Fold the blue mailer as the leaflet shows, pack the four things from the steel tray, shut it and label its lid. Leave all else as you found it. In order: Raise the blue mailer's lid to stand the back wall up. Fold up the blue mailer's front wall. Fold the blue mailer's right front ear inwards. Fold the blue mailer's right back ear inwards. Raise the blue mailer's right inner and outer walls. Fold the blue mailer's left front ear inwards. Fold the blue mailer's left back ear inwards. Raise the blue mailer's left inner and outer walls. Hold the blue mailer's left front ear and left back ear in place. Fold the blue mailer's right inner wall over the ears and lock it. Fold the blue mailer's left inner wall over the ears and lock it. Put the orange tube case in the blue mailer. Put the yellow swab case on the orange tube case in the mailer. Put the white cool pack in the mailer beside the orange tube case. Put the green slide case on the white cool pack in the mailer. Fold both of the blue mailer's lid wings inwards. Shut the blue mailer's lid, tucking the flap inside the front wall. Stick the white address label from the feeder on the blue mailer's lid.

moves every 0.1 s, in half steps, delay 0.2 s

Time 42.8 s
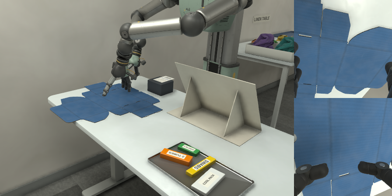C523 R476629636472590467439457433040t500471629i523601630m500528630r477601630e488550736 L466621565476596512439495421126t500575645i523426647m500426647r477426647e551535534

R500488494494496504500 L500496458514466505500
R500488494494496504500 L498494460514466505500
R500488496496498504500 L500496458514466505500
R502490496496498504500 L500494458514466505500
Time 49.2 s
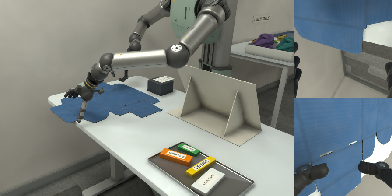C523 R457633646452576457443436449040t500471629i523601630m500528630r477601630e498561755 L419633540443581516543546423126t500575645i523426647m500426647r477426647e534565520

Li500481490r500483491
Lr500476486
Li500483489r500483489
Li500487490r500488491
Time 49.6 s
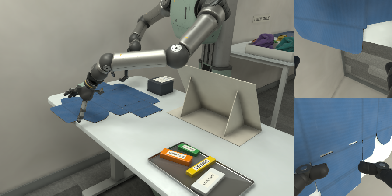C523 R457633646452577457443436449040t500471629i523601630m500528630r477601630e498561755 L419633540443581516543546423126t500576645i523414641m500426647r477415641e534565520

Li500490492r500493494
hold
hold
Rt500498502i500500499m500502502r500500499
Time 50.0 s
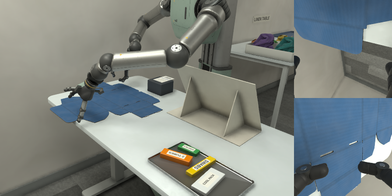C523 R457633646452577457443436449040t500471629i523601630m500528630r477601630e498561755 L419633540443581516543546423126t500576645i523399631m500426647r477399630e534565520

Rt500490510i500494504m500511510r500494504
Rt500474517i500484511m500528516r500484511
Rt500460515i500483511m500535515r500483511
Rt500467509i500482509m500530508r500482509
hold
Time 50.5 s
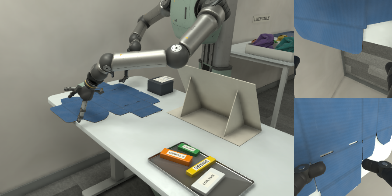C523 R457633646452577457443436449060t500462638i523593637m500539640r477593637e498561755 L419633540443581516543546423126t500576645i523398630m500426647r477397629e534565520

Rt500488498m500510499
Ri500499499r500499499
Rm500504499
R502500498t500502499i500496500m500497499r500496500 L502500500t500496500m500504500
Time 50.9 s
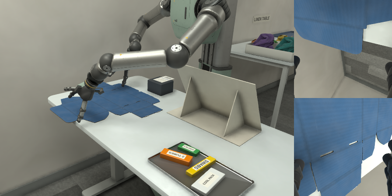C523 R457633646452577457443436449124t500429646i523574647m500570648r477574647e498561755 L419633540443581516543546423126t500576645i523398630m500426647r477397629e534565520

R504504492t500504499i500495500r500495500 L500504498t500492500m500507500
R503506486t500504500i500495500m500496500r500495500 L498506498502500502500t500490500m500510500
R503504486t500504500i500495500m500496500r500495500 L496506498t500489500m500510500
R503504486t500504500i500495500m500495500r500495500 L498508498502502502500t500490500m500510500
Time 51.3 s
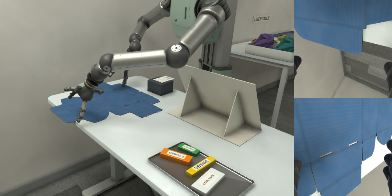C523 R457634645452576457443436449124t500428645i523571647m500570647r477571647e498561754 L419634540443581516544546423124t500572645i523398630m500430647r477397629e534565520

R505504488i500495500r500495500 L498508498t500492500m500511500
R503506488498500502500t500503500i500496500m500496500r500495500 L498508498500500502500t500494500m500511500
R503506488t500503500i500496500m500496500r500496500 L498508498500500502500t500494500m500511500
R503506490t500503500i500496500m500496500r500496500 L498508498502500502500t500494500m500511499
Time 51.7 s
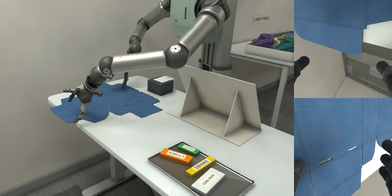C523 R457635642452577457443436449114t500433645i523564647m500565647r477564647e498565752 L418636540442580518542548423100t500560645i523398630m500442647r477397629e534566521

R503506488t500503500i500496500m500496500r500496500 L498506498502500502500t500493499m500511494
R503506486t500503500i500496500m500496500r500495500 L498506500502502502500t500492500m500511490
R503506486t500503500i500495500m500496500r500495500 L496506500t500491499m500511486
R503506486t500503500i500495500m500496500r500495500 L496506498500500502500t500491497m500510489
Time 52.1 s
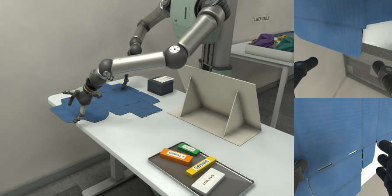C523 R457636639451576457443435450106t500436645i523560647m500560647r477559647e498567750 L417638539441579519542549424080t500554645i523398630m500456645r477397629e533566522

R503506484t500498500i500495500m500496500r500495500 L498506498502500504500t500491493m500504493
R501508482498500502500i500495500m500496500r500495500 L500508498t500491491m500504497
R501510484i500495500m500495500r500495500 L498508496t500491488m500503499
R501514484t500496499i500495500m500495500r500495500 L496508496500500502500t500490489
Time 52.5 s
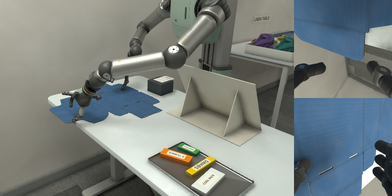C523 R458637637452576457443435449099t500440645i523555647m500556647r477555647e497570747 L416639539440578520540551424060t500546644i523398630m500468632r477397629e532567523

R501516482i500495500m500495500r500495500 L496506498502500502500t500492495
R499516484i500495500m500495500r500495500 L496508500t500496502i500503503m500510496r500504503
R499518482i500495500m500495500r500495500 L496508500502502502500t500503501i500499499m500501500r500501500
R499518482i500495500m500495500r500495500 L498512498t500501498r500499500
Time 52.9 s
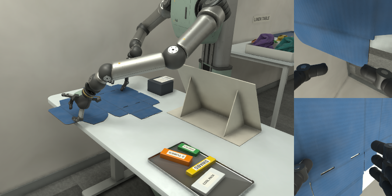C523 R458638634452576457443435449090t500443646i523549647m500551647r477549647e497573745 L415641539439577521539552424044t500533631i523398630m500471631r477397629e532568524

R499520482494500504500i500495500m500495500r500495500 L500516498t500499497i500499499m500495502
R501522480i500495500m500495500r500495500 L500518498t500500499m500498501
R503524478i500495500m500495500r500495500 L500518500t500496499i500500499m500508497r500502502
R501526478i500495500m500495500r500495500 L498516500t500498499i500497497m500499500r500500501
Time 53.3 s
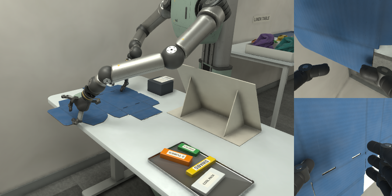C523 R458638631451576458443436449081t500446645i523543647m500545647r477543647e496575742 L414644539439576522538553425041t500532630i523399631m500473630r477398629e530568526

R501530478i500495500m500495500r500495500 L500520502
R502534472i500495500m500495500r500495500 L500524502t500499500i500496496
R506538472i500495500m500495500r500495500 L500528502i500496496
R511540473i500495500m500495500r500495500 L502530506r500498498
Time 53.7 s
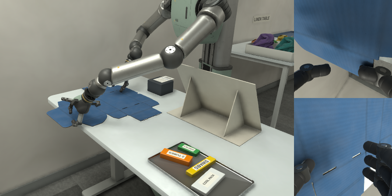C523 R458639629450576458443435450075t500447645i523538647m500540647r477537647e496577740 L414647538438576522538553424038t500530628i523401632m500474630r477397629e529569528

R516546471496490502500i500495500m500495500r500495500 L503532510t500502502r500498498
R520550473t500496501i500495500m500495500r500495500 L503532510t500503503
R525554479i500495500m500495500r500495500 L505528510t500504504
Ri500495500m500495500r500495500 Lt500505505
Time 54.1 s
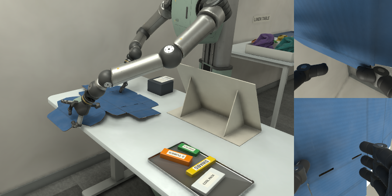C523 R456637626448574458442433454078t500438644i523532647m500534647r477532647e496579738 L413649538438576521538552424037t500527626i523401632m500472630r477399631e527569530

Ri500495500m500495500r500495500
Ri500495500m500495500r500495500 Lt500506505
Ri500495500m500495500r500495500 Lt500507505
R537556488i500495500m500495500r500495500 Lt500508506
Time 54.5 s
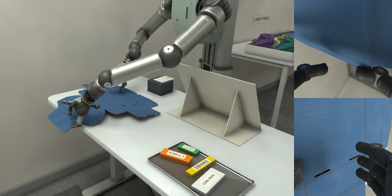C523 R454636625447574458442432455080t500431643i523527647m500529647r477526647e495579737 L413649538438576521538552423037t500526627i523401632m500472630r477399631e527569530

R537550488i500495500m500495500r500495500 Lt500508506
R537546488i500495500m500495500r500495500 L504528508t500509506
R535542488i500495500m500495500r500495500
R531536490i500495500m500495500r500495500 Lt500509505
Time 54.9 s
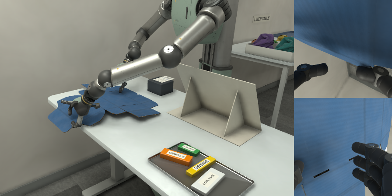C523 R454636625447574458442432455075t500431643i523522647m500524647r477521647e495579737 L413649538439576521538552423037t500527627i523401632m500472630r477399631e527569530

R527532488i500495500m500495500r500495500 Lt500510505
R521526487i500495500m500495500r500495500
R517520487i500495500m500495500r500495500
R513516485i500495500m500495500r500495500 Lt500510505
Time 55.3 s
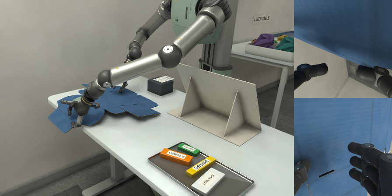C523 R457637625449575458443434450059t500441645i523516647m500517647r477515647e495579737 L413649538439576521538551423038t500528628i523401632m500472630r477399631e527569530

Ri500495500m500495500r500495500
R507512486i500495500m500494500r500495500 Lt500510505
Ri500494500m500494500r500494500 Lt500510505
Rm500494500 Lt500510505
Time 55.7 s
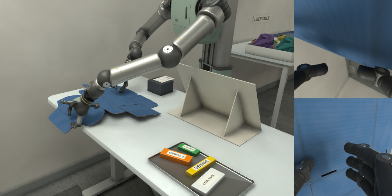C523 R458638625450576458445435448049t500445646i523510647m500512647r477510647e495579737 L413649538439576521538551423039t500529629i523401632m500472630r477399631e527569530

Rt500505499i500498499m500498499r500498499 Lt500510505
R507512486t500514499i500496498m500496498r500496498
R505508486t500524498i500492496m500492496r500492496
R501502488t500529496i500488494m500488494r500488494 L512520507
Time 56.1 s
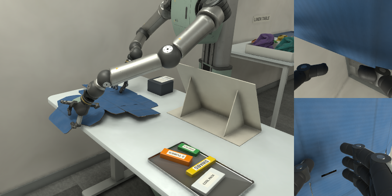C523 R458638625450576458445435448043t500445646i523505647m500506647r477505647e496579737 L413649538439576521538551423040t500530629i523401632m500472630r477399631e527569530

R497494490t500526496i500489495m500489495 L512508505
R500490494t500521495i500493497m500492497r500494497 L510496503
R500488498t500509498i500495500m500494500r500496500 L508488506t500505501
R502488502t500505499i500502502m500501502r500502502 L510484505t500502500
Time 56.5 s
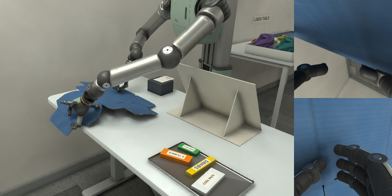C523 R459639624451575456444434449008t500470643i523495642m500496642r477494641e496580737 L413650538439576521538552423044t500534632i523401632m500472630r477399631e527569529

R502488504t500504500 L510482503t500500499
R502490502t500495503i500512505m500511504r500512505 L506480502t500499499
R504490500t500498503m500510504 L502476500t500496498
R504492498t500499503 L500480500t500495497
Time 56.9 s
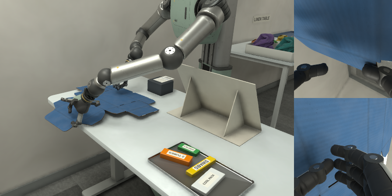C523 R459636624450574455445433451000t500478641i523493642m500494643r477493642e496579738 L414646539439576522538553424047t500536632i523401632m500472630r477399631e530569527

R502496500 L502490500t500495497
Rt500503501 Lt500496498
Rt500504500
R502500500t500505500
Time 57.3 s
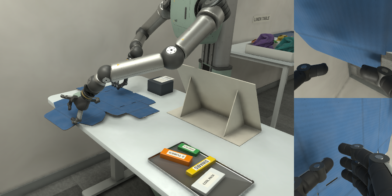C523 R459635623450574455445433451009t500477645i523503646m500503646r477503646e496579738 L413642539439576522538553424043t500532630i523401632m500472630r477399631e531568525

Rt500505500
Rt500505500
Rt500505500
Rt500505500
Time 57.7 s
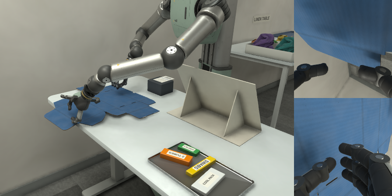C523 R459635623450574455445433451005t500481645i523503646m500504646r477504646e496579738 L413642539439576522538553425041t500530629i523401632m500472630r477399631e531568525

Rt500505500
Rt500505500
Rt500505500
Rt500505500
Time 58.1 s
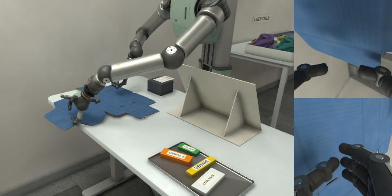C523 R459635623450574455445433451000t500486645i523503646m500504646r477504646e496579738 L413642539439576522538553425040t500530629i523401632m500472630r477399631e531568525

R502500502t500505500
Rt500503499m500498499r500499500
Rt500511495i500495498m500493497r500495498
Rt500519489i500491495m500488494r500490495
Rt500523487i500489494m500486493r500489494
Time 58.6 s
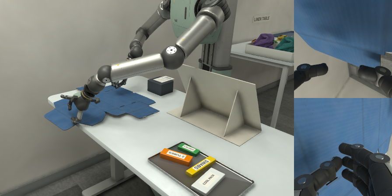C523 R459635624450574455445433451000t500491645i523503646m500506647r477504646e496579738 L413642539439576522538553425040t500530629i523401632m500472630r477399631e531568525

R500500498t500520488
R492506492i500496498r500496498
R481512485r500499500
R479516479 L502498500
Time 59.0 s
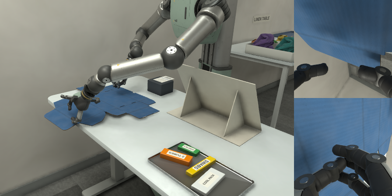C523 R459635623450574455445433451000t500497642i523494641m500508648r477493641e496579738 L413642539439576522538553425040t500530629i523401632m500472630r477399631e531568525

R481516477
R481516477
R481518477
R481518481
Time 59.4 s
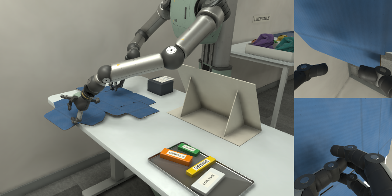C523 R454638619450574455445433451000t500498642i523492641m500509648r477493641e495582733 L413642539439576522538553425040t500530629i523401632m500472630r477399631e531568525

R481518483
R489510491
hold
hold
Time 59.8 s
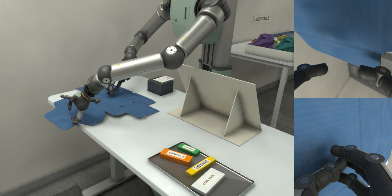C523 R450642615450574455445433451000t500498642i523492641m500509648r477493641e493584728 L413642539439576522538553425040t500530629i523401632m500472630r477399631e531568525

hold
hold
R500502500
R500506500
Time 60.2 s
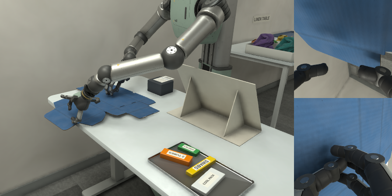C523 R449643614450574455445433451000t500498642i523492641m500509648r477493641e493584728 L414642539439576522538553425040t500530629i523401632m500472630r477399631e531568525

R502506500
R502506500
R502508500
R502508500
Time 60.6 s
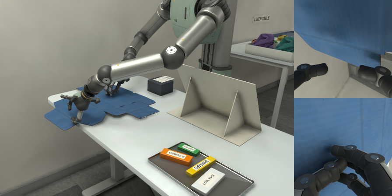C523 R449644614450574455445433451000t500498642i523492641m500509648r477493641e493585727 L413642539439576522538553425040t500530629i523401632m500472630r477399631e531568525

R502506500e494498494
R500506500
R500506500t500513492i500500501m500483493
Rt500510494i500502502m500485494r500502501
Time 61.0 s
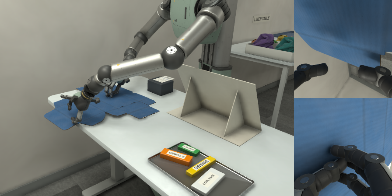C523 R449646614450574455445433451000t500498642i523492641m500509648r477493641e493585727 L413642539439576522538553425040t500530629i523401632m500472630r477399631e531568525

Rt500506497i500504503m500487496r500504503
Rt500502499i500505504m500490497r500506504
Rt500499500i500506503m500492497r500506503
Ri500506502m500493497r500506502
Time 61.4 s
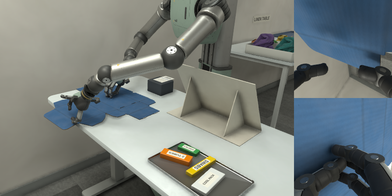C523 R449647614450574455445433451000t500496643i523494643m500508648r477495643e493585727 L413642539439576522538553425040t500530629i523401632m500472630r477399631e531568525

R502502502t500502499r500504501
R502504502t500504498i500502500m500492497r500501500
R502506502t500505498i500500499
R502506502t500506498i500499499r500498499
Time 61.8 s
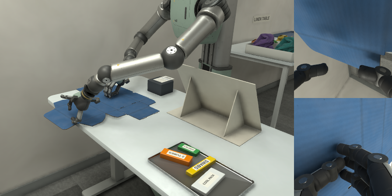C523 R449647614450574455445433451000t500495643i523500645m500508648r477501645e493585727 L414642539439576522538553425040t500530629i523401632m500472630r477399631e531568525

R506504508i500498499m500491496
R511504515t500506497m500490496r500498499
R515504521t500506497r500498499
R517506523t500507496i500498499m500488495
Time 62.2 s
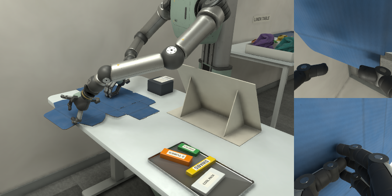C523 R449647615450574455445433451000t500497643i523499644m500509648r477500645e493585727 L413643538439576523538553425040t500530629i523401632m500472630r477399631e531568525

R517504521t500507496r500498499
R515504521502500500500t500508496m500487495
R515506523t500504498i500499501m500487496r500499500
R515506521t500499500i500501502m500490497r500501501
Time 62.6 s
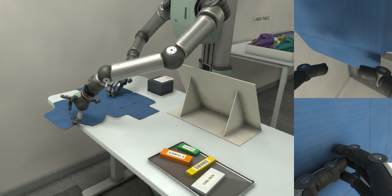C523 R452648619450574455445433451000t500498642i523498643m500509648r477498644e495583731 L414642539439576522538553425040t500530629i523401632m500472630r477399631e531568525

R517506523t500499501
R515506523
R511506515
Rt500498501i500503500m500493497r500503501
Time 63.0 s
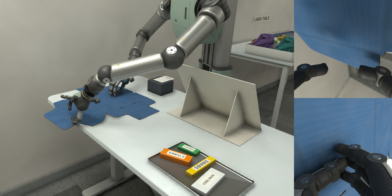C523 R455648622450574455445433451000t500498642i523499646m500509649r477499645e497582735 L414642538439576523538553425040t500530629i523401632m500472630r477399631e531568525

Rt500499500i500499500m500489496r500500501
Rt500497501i500503500m500493497r500503501
Rt500499501i500501500m500492497r500501500
R504506506t500499501m500491497
Rt500501499i500499499m500490496r500499499
Rt500501499
